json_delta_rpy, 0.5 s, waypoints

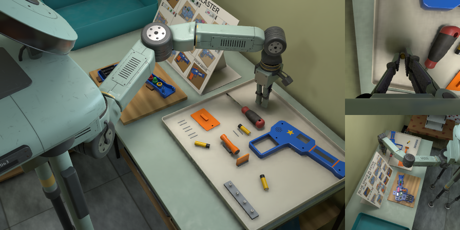R 838 -108 32, 0 0 -100, -99 -10 0, 12. Base. Camera -41 -734 1004, 43 56 -71, 78 -62 -3

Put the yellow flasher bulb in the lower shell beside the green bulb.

{"arm": {"position": {"x": -5.5, "y": 7.1, "z": 59.1}, "grip": 0.00}}
